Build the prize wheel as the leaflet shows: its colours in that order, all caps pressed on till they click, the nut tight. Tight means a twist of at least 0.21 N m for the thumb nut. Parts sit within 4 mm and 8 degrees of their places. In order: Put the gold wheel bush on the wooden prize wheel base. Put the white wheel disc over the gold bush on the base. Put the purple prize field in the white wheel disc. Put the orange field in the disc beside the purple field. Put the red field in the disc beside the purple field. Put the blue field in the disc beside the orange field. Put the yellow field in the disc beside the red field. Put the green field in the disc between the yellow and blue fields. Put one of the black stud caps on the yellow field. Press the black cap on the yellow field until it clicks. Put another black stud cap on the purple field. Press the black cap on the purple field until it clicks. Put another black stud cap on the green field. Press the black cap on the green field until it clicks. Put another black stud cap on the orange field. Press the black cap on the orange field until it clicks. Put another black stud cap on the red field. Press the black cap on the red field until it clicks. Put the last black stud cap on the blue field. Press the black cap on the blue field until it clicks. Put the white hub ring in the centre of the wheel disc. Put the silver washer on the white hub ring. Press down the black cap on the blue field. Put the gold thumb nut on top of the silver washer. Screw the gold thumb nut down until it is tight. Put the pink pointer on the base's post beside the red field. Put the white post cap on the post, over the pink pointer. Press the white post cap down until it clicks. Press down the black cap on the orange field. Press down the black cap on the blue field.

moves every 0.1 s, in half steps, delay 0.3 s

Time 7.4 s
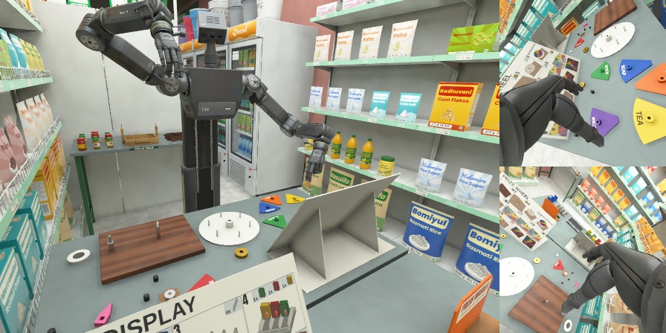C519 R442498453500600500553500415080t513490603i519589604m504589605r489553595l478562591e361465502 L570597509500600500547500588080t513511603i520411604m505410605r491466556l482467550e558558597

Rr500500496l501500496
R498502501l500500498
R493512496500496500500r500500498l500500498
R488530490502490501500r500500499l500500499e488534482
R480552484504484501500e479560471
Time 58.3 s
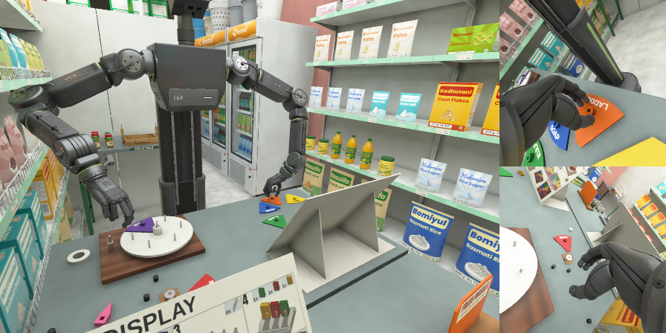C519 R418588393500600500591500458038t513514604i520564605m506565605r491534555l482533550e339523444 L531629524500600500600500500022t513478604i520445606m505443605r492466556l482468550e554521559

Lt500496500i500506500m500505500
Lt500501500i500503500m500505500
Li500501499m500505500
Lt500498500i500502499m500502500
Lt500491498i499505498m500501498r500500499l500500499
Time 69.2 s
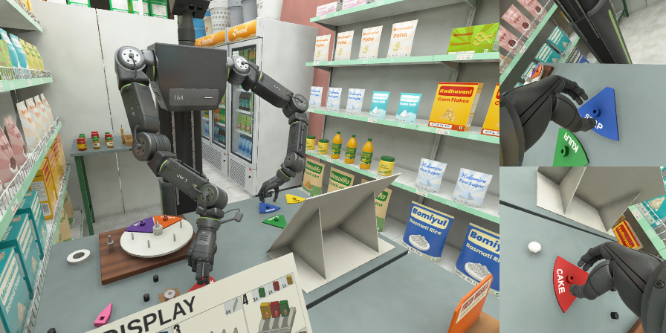C519 R475623385500600499483499401035t513516604i520563605m506563605r492534556l482533550e420555452 L525623501500600500600500500035t513485605i520437605m505437605r492466555l482467550e553527550

hold
R496498500 L494498499
hold
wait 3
R497512498t500504500i500495500m500496500
R496524495
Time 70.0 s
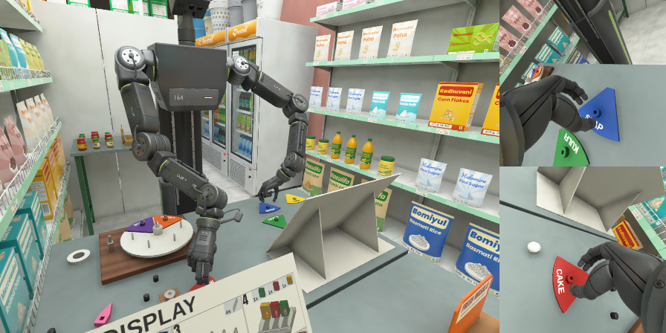C519 R475622385500600499483499401035t513516604i520563605m506563605r492534556l482533550e420555452 L524623501500600500600500500035t513485605i520436605m505437605r492466555l482467550e553528550

R496532495t500504500i500495500m500496500
R496532495t500504500i500495500m500496500
R496528500i500495500m500496500e518482485
R496522500t500503500i500495500m500496500e516484484
R496516500t500503500i500495500m500496500e513486486
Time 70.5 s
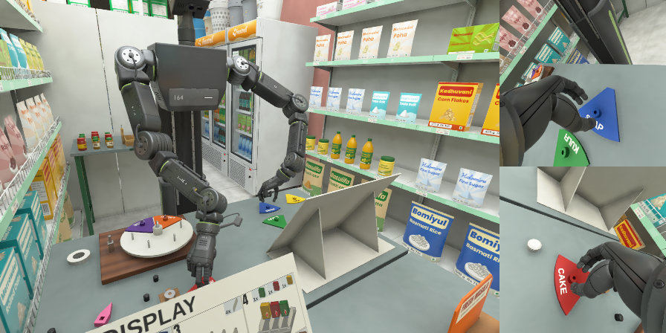C519 R475626385500600499483499401027t513519604i520559605m505559605r492534556l482533550e422554451 L524623501500600500600500500035t513485605i520436605m505437605r492466555l482467550e553528550

R496512500t500503500i500495500m500496500e512488488
Rt500504500i500495500m500495500e509490492
Rt500504500i500495500m500495500
Rt500504500i500495500m500495500
Rt499500500i499499500m500499500
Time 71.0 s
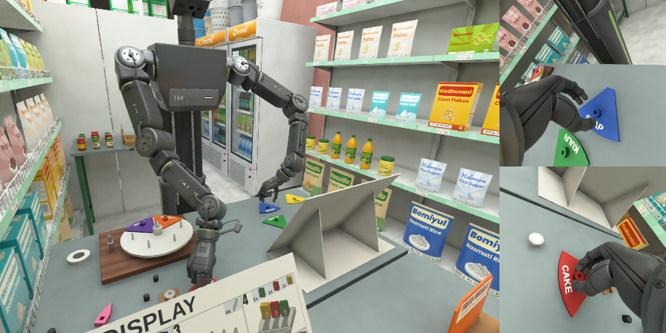C519 R475631384500600499483499401015t513524604i520550605m505553605r492534556l482533550e425551449 L524623501500600500600500500035t513485605i520437605m505437605r492466555l482467550e553528550

Rt500505499i499498499m500499499r500500499
Rt501508497i499497498m500498498r500500497l500500498
Rt501508498l501500498
R496498502t501508498i499495499m499496499
R497492501r500500498l501500498
R497482501500498500500
R497466501500488500500t500507499i499496499m500497499r500500498l500500498
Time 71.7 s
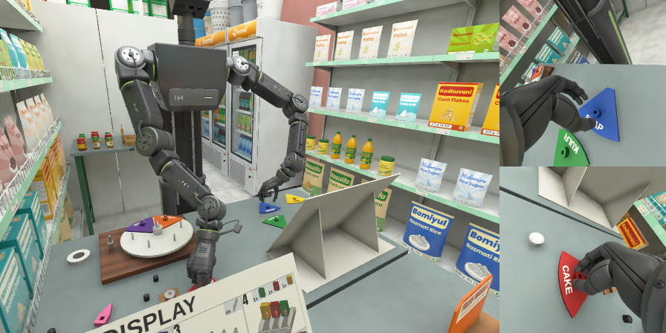C519 R475631384500600499483499401010t513526604i520548605m506550605r492534553l482533549e425550448 L524623501500600500600500500035t513485605i520437605m505437605r492466555l482467550e553528550

R491450504500474500500t500506499i499497499r500501498e431524495
R477448512500454500500l500501499e394532496
R460454525500434500500t501507498l500501499e367534501
R444460537501422498500t501508498i499496499r500501499
R435464541500414500500i499496498l500501499
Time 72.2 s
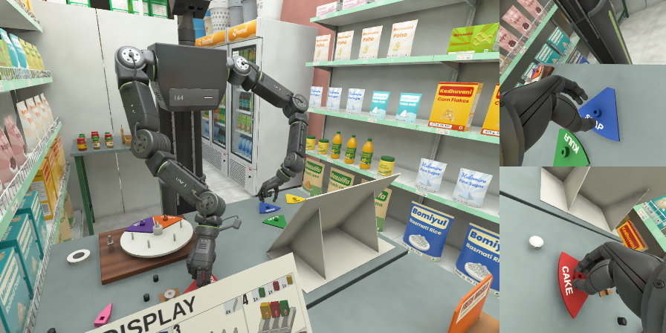C519 R475627384500600499488499401010t512526605i520547606m505549605r492534551l482533546e419553448 L524623501500600500600500500035t513485605i520437605m505437605r492466555l482467550e553528550

R431466543500412500500m500496498r500501498
R433468544500412500500
R433470544503412499500l500500499
R433470544503412499500
R431472543503412499500
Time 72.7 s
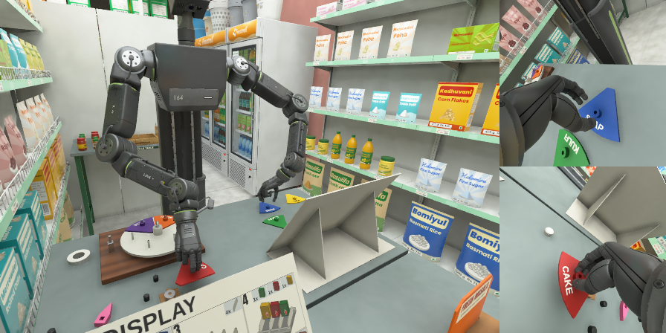C519 R465618390500600499539499408010t512526605i520547605m505549605r492535549l482534545e391557448 L524623501500600500600500500035t513485605i520437605m505437605r492466555l482467550e553528550

R429472542501412498500
R430472540501414498500
R431474539503414499500
R432476537503414499500
R432476537503414499500
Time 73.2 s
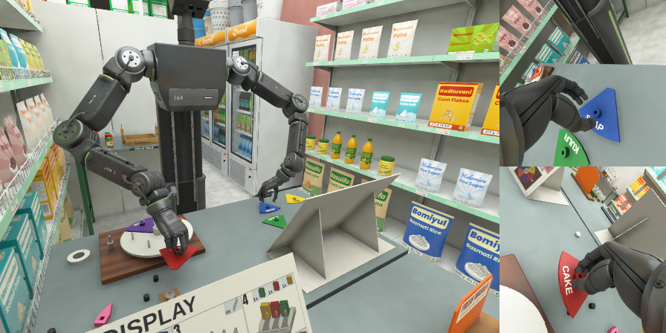C519 R452613399499600499585500448010t513526605i520547605m505549605r492536548l482534544e367545440 L524623501500600500600500500035t513485605i520437605m505437605r492466555l482467550e553528550

R434478538501414498500
R433480540501414498500
R435482541501412498500
R435484541503412499500
R435488541503412499500
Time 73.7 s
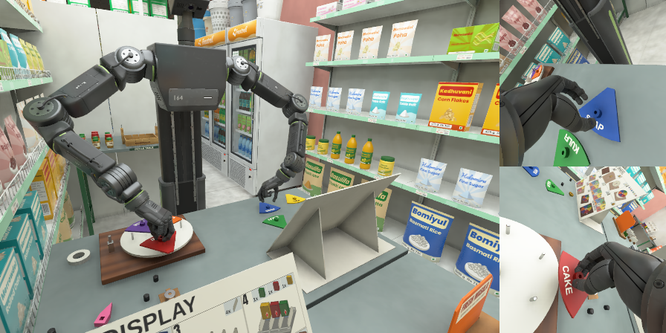C519 R438608407499600499600501505010t512526605i520547605m505549605r492536548l482534544e356530433 L524623501500600500600500500035t513485605i520436605m505437605r492466555l482467550e553528550

R432490541503412499500
R430494540502414501500e498486492
R430496540502414501500e500482488
R432500541502414501500
R436506539500416500500
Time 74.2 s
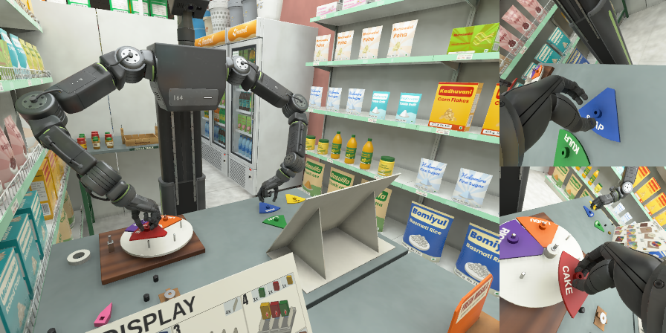C519 R425606415500600499579500562010t512526605i520547605m505549605r492536548l482534544e353527433 L524623501500600500600500500035t513485605i520437605m505437605r492466555l482467550e553528550

R444522532500430500500
R458534524502448501500
R473532514501468503500
hold
hold
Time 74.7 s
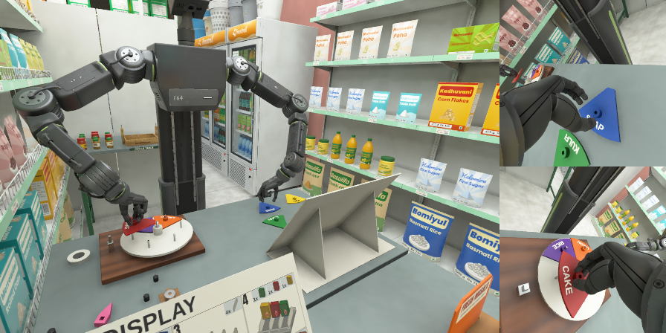C519 R412606423501600499532500595010t512526605i520547605m505549605r492536548l482534544e353524432 L524623501500600500600500500035t513485605i520437605m505437605r492466555l482467550e553528550

Rt500508498
hold
Ri500497500
hold
hold
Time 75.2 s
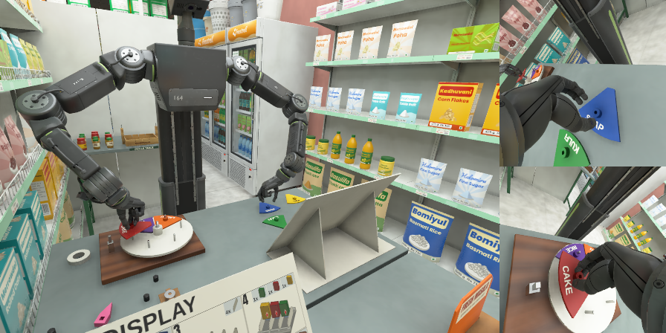C519 R409611425500600500519500598010t512526605i520547605m505549605r492536548l482534544e354526432 L524623501500600500600500500035t513485605i520437605m505437605r492466555l482467550e553528550

R501500503
hold
hold
hold
hold
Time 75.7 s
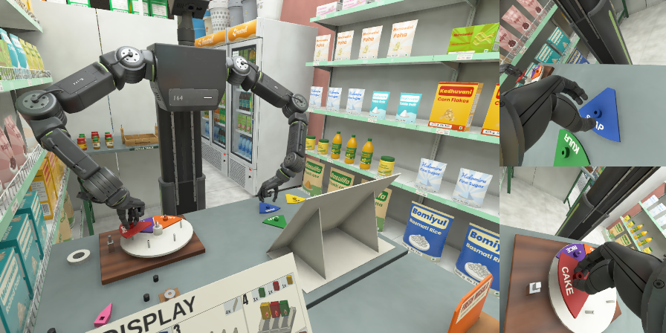C519 R409611425500600500519500598010t512526605i520547606m505549605r492536548l482534544e354526432 L524623501500600500600500500035t513485605i520436605m505437605r492466555l482467550e553528550

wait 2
R500504500502516504500
R500510500503528506500
R500514500503526506500
R499516502
R499518502
R499520502
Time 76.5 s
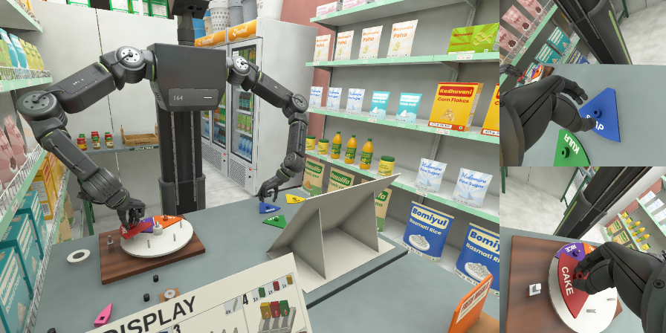C519 R409611425499600500523500597010t512526605i520547606m505549605r492536548l482534544e354527432 L524623501500600500600500500035t513485605i520437605m505437605r492466555l482467550e553528550

R499528502
R499536502
R499532502
R499524502
R499510502
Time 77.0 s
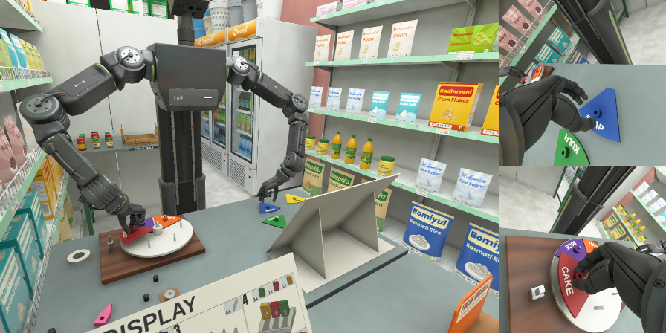C519 R409616425497600502531499595010t512526605i520547606m505549605r492536548l482534544e356529433 L524623501500600500600500500035t513485605i520436605m505437605r492466555l482467550e553528550

R499500502498498499500t502508498i499496498
R499494502500492500500
R499494502500488500500
R499496502500484500500
R499500502500482500500
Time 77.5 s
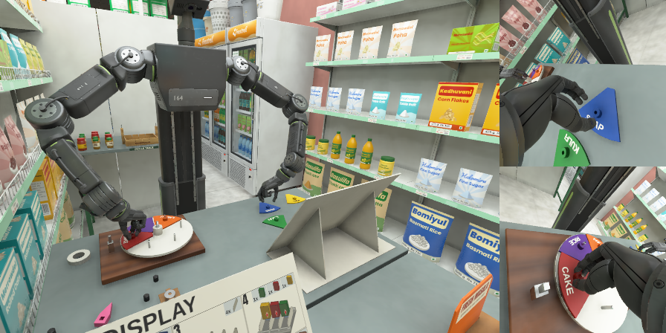C519 R409620425497600502531499595010t512526605i520547606m505550605r492536548l482534544e358532433 L524623501500600500600500500035t513485605i520436605m505437605r492466555l482467550e553528550

R499502502
R499504502500492500500
R499504502
R499504502
hold
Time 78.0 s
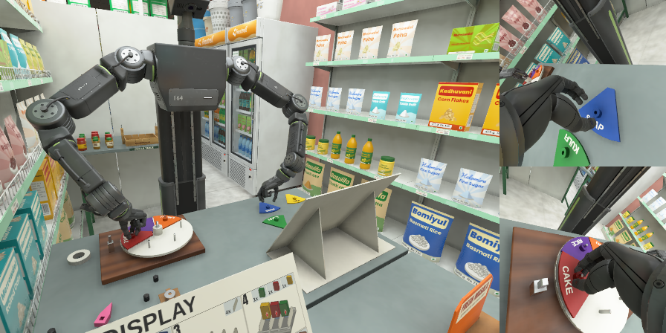C519 R409620425497600502522499598010t513526605i520547606m505549605r492536548l482534544e359532432 L524623501500600500600500500035t513485605i520436605m505437605r492466555l482467550e553528550

hold
hold
hold
hold
R499498502t500504499i500498499m500498499 L498512503t500495500i500504500m500505500
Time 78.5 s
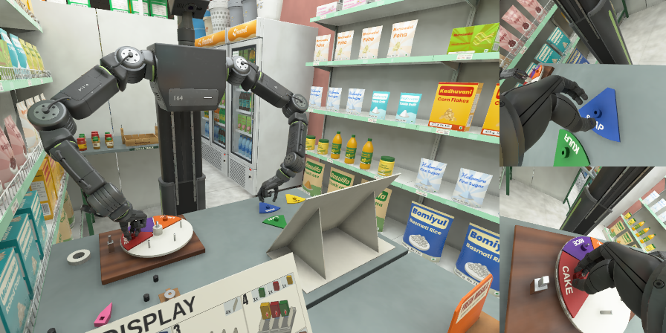C519 R409621425496600502520499598010t513526605i520547606m505549605r492536548l482534544e360532432 L524623501500600500600500500035t513485605i520436605m505437605r492466555l482467550e553528550

R499496502t499500500i500499500m500500501 L500522504
R499492502t500499500i500501500m500501500 L499530506t500495500i500504500m500505500
R499486502500502500500t500498500i500502500m500502500 L500532504t500495500i500504500m500505500
R498468499500510500500t500498500i500503500m500503500 L498528503t500495500i500504500m500505500
R501452494500524500500t500497500i500503500m500503500 L499524502t500495500i500504500m500505500
R512448468498542499500t500493500i500511500m500508500r500499502l500499502 L499518502t500496500i500504500m500505500
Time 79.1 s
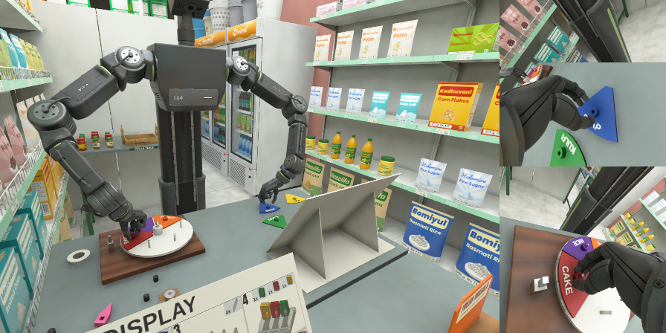C519 R409620425497600501520499598012t512525605i521548606m505550606r492536548l482534544e360532432 L524626501500600500600500500026t513480605i520440605m505441605r492466555l482467550e552529549

R524456440497558498500i499511500m500508500r500499504l500499503e489476491 L499512502t500495500i500504500m500505500
R533468415497570498500t500496500r500499503 Lt500495500i500504500m500505500
R537474401497576498500 Lt499500500i500504501m500501500
R539478398497578498500r500500502l500500501 Li500504500m500500499
R540480396497578498500l500500501 Li500506500
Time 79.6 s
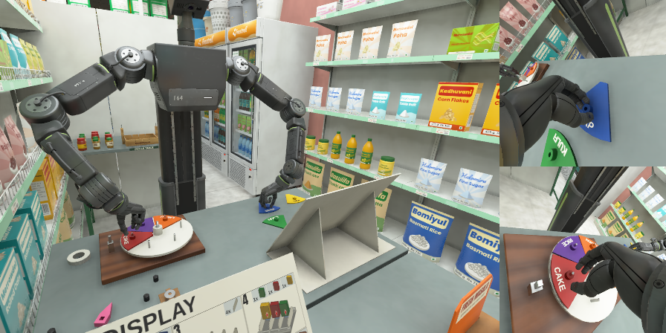C519 R410612421497600501539500592026t512519605i521558606m505558606r492535550l482534545e355528432 L524631501500600500600500500014t513474605i520446605m505448606r492466555l482467550e550533548

R540482396497580498500l500500501 Lt500495499i499502499m500503499
R542482397497580498500r500499503l501499503 Lt501490498i499503499m500505499r500500499l501500499
R543482395497580498500 Lt501488497r500500497l501500498
R542482397498578496500r500500502l500500501e531500483 L499500502t501490497i499504498
R536482406498572496500l500500501 L499494502m500505498l501500498
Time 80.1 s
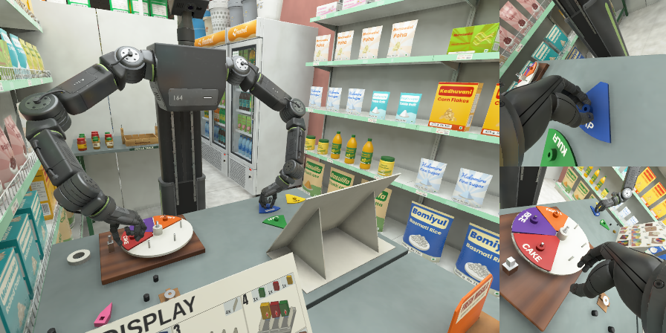C519 R418608400498600501581501559031t512517605i520561606m505561606r492534553l481533548e358528430 L524631501500600500600500500012t513474605i521451606m505449605r492466555l482467550e550533548

R531484419497562498500 L497484501500498500500r500500498l500500498
R522490446497542498500 L496464500500492500500
R512494472 L489448496500484500500t500492498i499503500r500500498l500500498
L462448478500472500500t500494498i500502500m499504498r500499498l500499499
L431454455500460500500e509486501
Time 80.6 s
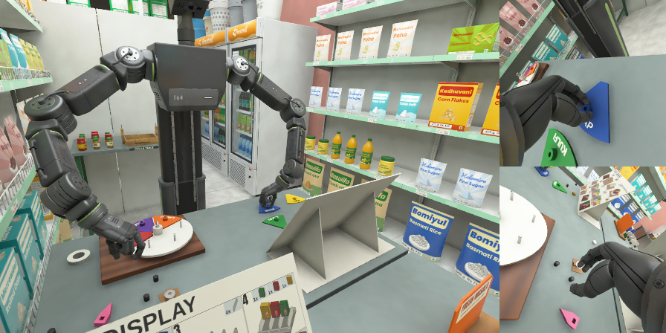C519 R426605380500600501599500511031t512517605i520561606m505561606r492534555l482533550e364528427 L524630501500600500600500500010t513473605i520450605m506450606r492466552l483467547e550532548

L406464436499450502500t500493498i500503499e502500485
L394470427499442502500t500492498
L388472426499440502500i499503499m500505498
L385472424499440502500t500491498i499504499r500499499l500499499
L385472424497440501500
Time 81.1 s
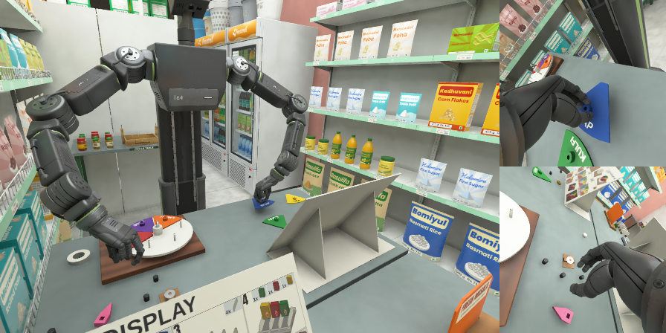C519 R428604376500600500600500501031t512517605i520561606m505561606r492534556l482533550e365528427 L516621495501600500598499520010t513473605i520450606m505450605r492465550l482466545e553528550

L382472424496440502500
L383472423496438502500r500500499
L386472422496438502500
L389472421497436501500
L390472422498436499500
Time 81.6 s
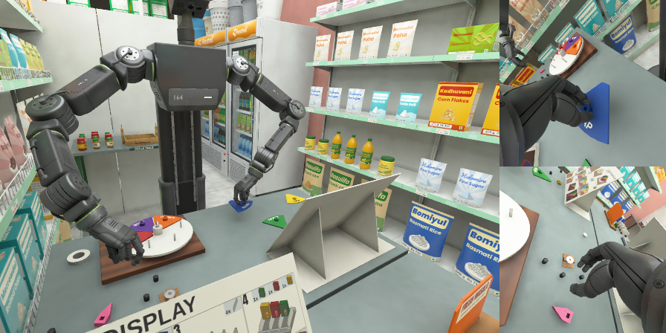C519 R428604376500600500600500501031t512517605i520561606m505561606r492534556l482533550e365528427 L493616480501600501582499558010t513473605i520451606m505450605r492464549l482465544e548536545

L390472422498436499500
L390472422497436498500
L389474424498438499500
L391474425498440499500
L392476428498442499500
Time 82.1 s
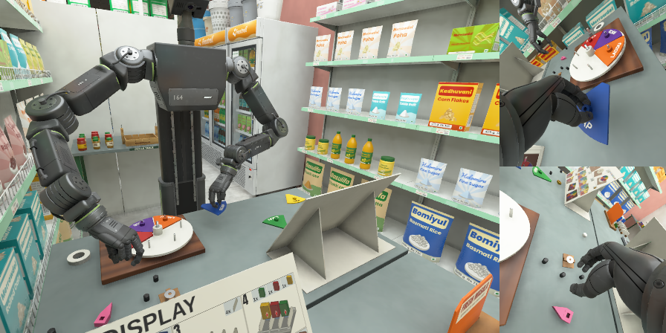C519 R428604376500600500600500501031t512517605i520561606m505561606r492534556l482533550e365528427 L470611464499600501551500586010t513473605i520451606m505450605r492465548l482465544e528555541

L400480433498444499500
L426502452499456497500
L453524473499470497500
L478530490
R502496504
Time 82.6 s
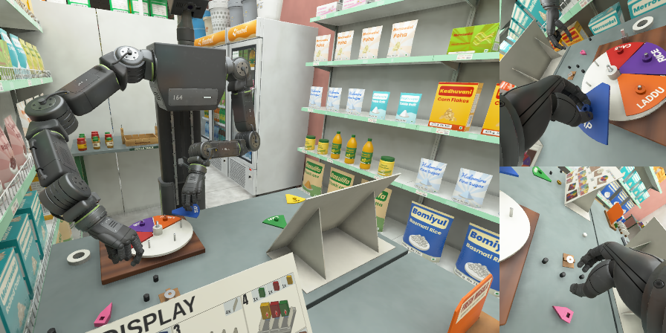C519 R428604376500600500600500501031t512517605i520561606m505561606r492534556l482533550e365528427 L448606448499600500511500599010t513473605i520451606m505450605r492465548l482465544e496567532

hold
Lt500494498i500501499
Lr500500501
Ll500501501
hold
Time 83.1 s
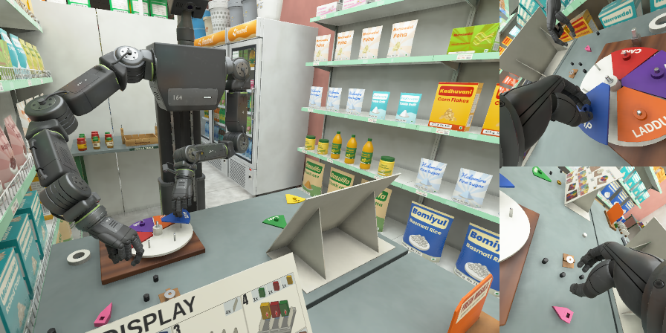C519 R428604376500600500600500501031t512517605i520561606m505561606r492534556l482533550e365528427 L442610444500600500498500600010t513473605i520451606m505450605r492465548l482465544e486567530

hold
R501498505 L504500505
hold
hold
L502498504
hold
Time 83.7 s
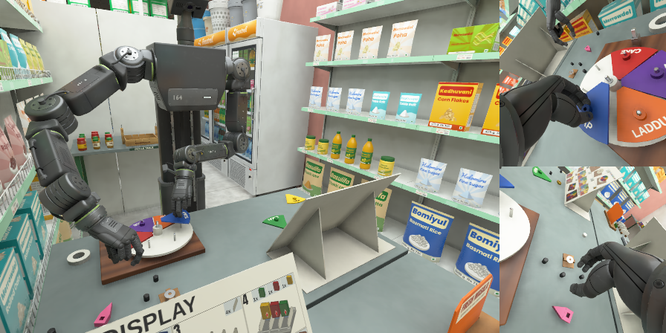C519 R428604376500600500600500501031t512517605i520561606m505561606r492534556l482533550e365528427 L442610444500600500498500600010t513473605i520450605m505450605r492465549l482466545e486567530

hold
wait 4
L501506503497498501500
L501514503496494500500
L501518503
L501520503
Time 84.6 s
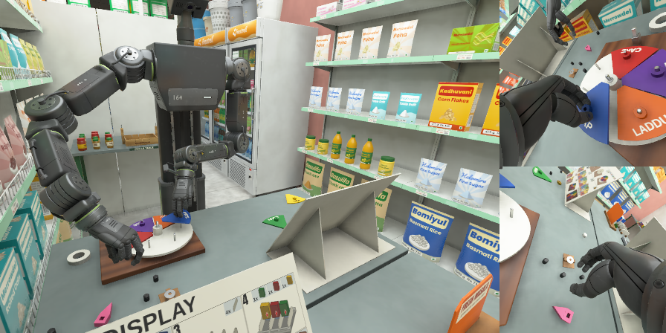C519 R428604376500600500600500501031t512517605i520561606m505561606r492534556l482533550e365528427 L443610444500600500498500600010t513473605i520450605m505450605r492465549l482466545e487567530

L501520503
L501522503e503502495
L501528503e504500493
L501534503
L501532503
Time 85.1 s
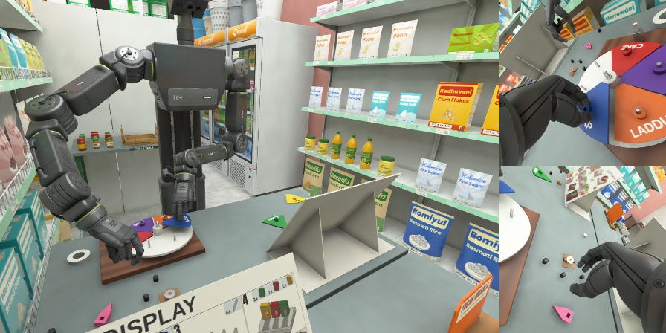C519 R428604376500600500600500501031t512517605i520561606m505561606r492534556l482533550e365528427 L443614444501600498496502600010t513473605i520450605m505450605r492465549l482466545e485567531

L501522503
L501508503
L501500503500504500500
L501496503500508500500
L501496503500512500500
